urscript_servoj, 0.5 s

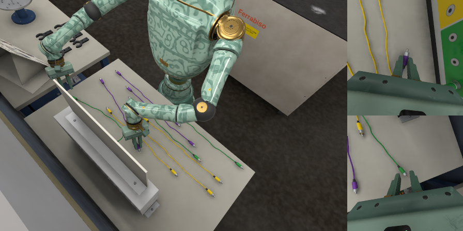R joints 49 37 -44 71 97 -86 -42, 566 -263 76, 20 39 -90, 98 -15 15, 25. L joints 66 26 -89 83 77 -106 166, 515 201 38, 24 36 -90, 92 -37 10, 12. Torso joints 424. Base. Camera 721 507 982, -41 -28 -87, -68 73 9
servoj([0.8560, 0.6501, -0.7701, 1.2325, 1.6898, -1.5060, -0.7286]) # right
rq_move(198) # right
servoj([1.1513, 0.4532, -1.5621, 1.4441, 1.3498, -1.8541, 2.9017]) # left
rq_move(226) # left
set_torso([0.424])
set_base([0.000, 0.000, 0.0000])

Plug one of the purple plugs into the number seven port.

servoj([0.8564, 0.6507, -0.7701, 1.2336, 1.6899, -1.5065, -0.7274]) # right
servoj([1.3090, 0.4792, -1.5332, 1.6526, 1.5079, -1.9709, 2.6701]) # left
rq_move(255) # left
set_base([0.000, 0.000, -0.0004])
